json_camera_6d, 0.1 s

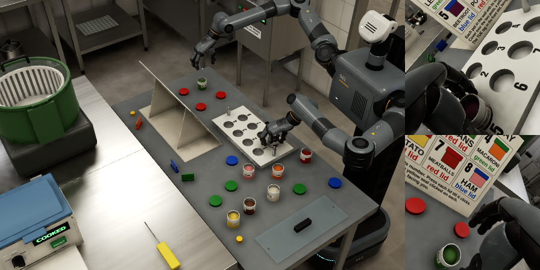R 10 -342 2127, 3 73 68, -90 31 -29, 70, tips 17 3 124, 28 90 124, 6 90 125, -13 40 67. L 298 25 1867, -3 73 68, 99 -5 9, 55, tips 17 -10 124, 27 -81 125, 6 -82 125, -13 -42 60. Base. Camera 1349, -3 -73 -68
{"right": {"position": [0.010, -0.342, 2.127], "rotation": [0.429, 0.609, -0.668, -0.903, 0.313, -0.294], "gripper": 0.070, "thumb": [0.017, 0.003, 0.124], "index": [0.028, 0.090, 0.124], "middle": [0.006, 0.090, 0.125], "ring": [-0.013, 0.040, 0.067]}, "left": {"position": [0.298, 0.025, 1.867], "rotation": [-0.097, -0.677, 0.730, 0.995, -0.046, 0.089], "gripper": 0.055, "thumb": [0.017, -0.010, 0.124], "index": [0.027, -0.081, 0.125], "middle": [0.006, -0.082, 0.125], "ring": [-0.013, -0.042, 0.060]}, "base": [0.000, 0.000, 0.000]}

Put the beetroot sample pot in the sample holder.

{"right": {"position": [0.010, -0.342, 2.127], "rotation": [0.429, 0.609, -0.667, -0.903, 0.313, -0.294], "gripper": 0.070, "thumb": [0.017, 0.003, 0.124], "index": [0.028, 0.090, 0.124], "middle": [0.006, 0.090, 0.125], "ring": [-0.013, 0.040, 0.067]}, "left": {"position": [0.298, 0.023, 1.864], "rotation": [-0.097, -0.676, 0.730, 0.995, -0.046, 0.090], "gripper": 0.059, "thumb": [0.017, -0.007, 0.124], "index": [0.027, -0.082, 0.125], "middle": [0.006, -0.083, 0.125], "ring": [-0.013, -0.040, 0.066]}, "base": [0.000, 0.000, 0.000]}
